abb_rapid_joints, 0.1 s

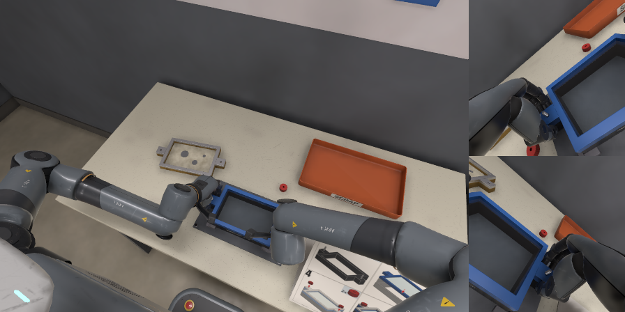R joints 94 68 -121 127 -150 51 -72, 442 -174 917, 0 0 -100, 100 1 0, 31, tips 16 22 124, 26 69 125, 6 69 125, -14 43 57. L joints 42 54 -84 128 9 -78 95, 443 67 914, 0 0 -100, -100 2 0, 31, tips 16 -23 123, 26 -70 124, 6 -70 125, -13 -42 57. Torso joints 747. Base. Camera 156 -164 1699, 50 24 -83, 39 -92 -3
T_ROB_R: MoveAbsJ [94.1,67.5,-121.0,126.6,-149.8,51.0,-71.8], vmax, fine, tool0;
T_ROB_R: g_MoveTo 30.6;
T_ROB_R: Set_thumb [15.9,22.1,123.6];
T_ROB_R: Set_index [25.6,69.4,125.1];
T_ROB_R: Set_middle [5.6,69.0,124.9];
T_ROB_R: Set_ring [-13.5,42.5,56.5];
T_ROB_L: MoveAbsJ [42.0,54.1,-83.5,128.5,8.6,-77.8,94.7], vmax, fine, tool0;
T_ROB_L: g_MoveTo 30.9;
T_ROB_L: Set_thumb [16.3,-22.9,123.4];
T_ROB_L: Set_index [25.7,-70.3,124.5];
T_ROB_L: Set_middle [5.6,-70.4,124.6];
T_ROB_L: Set_ring [-13.5,-42.1,57.0];
Set_torso [746.7];
Set_base [0.0,0.0,0.0];

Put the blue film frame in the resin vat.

T_ROB_R: MoveAbsJ [97.6,69.4,-121.5,128.3,-146.6,50.8,-73.8], vmax, fine, tool0;
T_ROB_R: g_MoveTo 48.4;
T_ROB_R: Set_thumb [16.9,13.4,123.6];
T_ROB_R: Set_index [26.6,78.7,125.1];
T_ROB_R: Set_middle [5.6,78.5,124.9];
T_ROB_R: Set_ring [-13.5,41.4,61.7];
T_ROB_L: MoveAbsJ [43.3,55.5,-82.0,131.4,11.1,-79.7,94.2], vmax, fine, tool0;
T_ROB_L: g_MoveTo 46.6;
T_ROB_L: Set_thumb [16.3,-15.4,123.4];
T_ROB_L: Set_index [26.7,-79.0,124.5];
T_ROB_L: Set_middle [5.6,-78.6,124.6];
T_ROB_L: Set_ring [-13.5,-41.0,62.0];
